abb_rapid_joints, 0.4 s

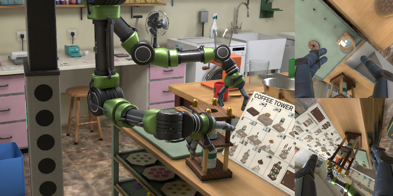R joints 71 -6 104 82 -88 133, 379 -442 225, 57 54 -62, -81 22 -55, 126, tips 0 -75 146, 12 74 147, -12 74 147. L joints -14 35 61 22 -63 145, 702 24 179, -2 0 -100, 70 -71 -1, 81, tips 0 50 145, 12 -49 147, -12 -48 147. Torso joints 710. Base. Camera -198 -1606 725, 28 92 -27, 96 -29 2
T_ROB_R: MoveAbsJ [70.9,-5.9,104.2,82.4,-87.7,132.8], vmax, fine, tool0;
T_ROB_R: g_MoveTo 126.1;
T_ROB_R: Set_thumb [0.0,-74.9,145.6];
T_ROB_R: Set_index [11.5,73.6,146.7];
T_ROB_R: Set_middle [-11.5,73.6,146.7];
T_ROB_L: MoveAbsJ [-14.2,35.2,60.6,22.3,-62.8,144.6], vmax, fine, tool0;
T_ROB_L: g_MoveTo 81.3;
T_ROB_L: Set_thumb [0.0,49.8,145.1];
T_ROB_L: Set_index [11.5,-48.9,146.5];
T_ROB_L: Set_middle [-11.5,-48.4,146.8];
Set_torso [709.6];
Set_base [0.0,0.0,0.0];

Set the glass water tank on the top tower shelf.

T_ROB_L: MoveAbsJ [-14.4,37.6,50.5,24.0,-55.0,141.2], vmax, fine, tool0;
T_ROB_L: g_MoveTo 81.9;
T_ROB_L: Set_thumb [0.0,50.0,145.1];
T_ROB_L: Set_index [11.5,-49.2,146.5];
T_ROB_L: Set_middle [-11.5,-47.8,146.7];
